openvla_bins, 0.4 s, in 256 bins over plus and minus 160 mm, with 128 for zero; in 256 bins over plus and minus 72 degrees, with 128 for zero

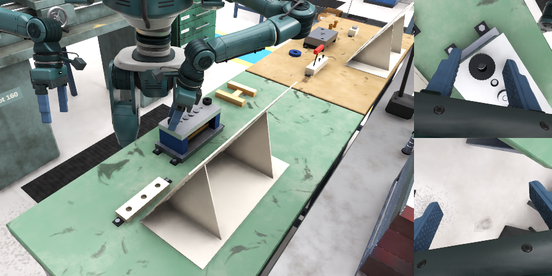R -405 -67 843, -3 95 32, 5 32 -94, 104. L -97 -51 888, -38 73 56, -8 -64 77, 51. Base. Camera 644, 5 -77 -63

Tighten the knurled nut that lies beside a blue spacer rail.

128 128 128 128 128 128 241 127 129 129 144 98 67 117 128 128 128
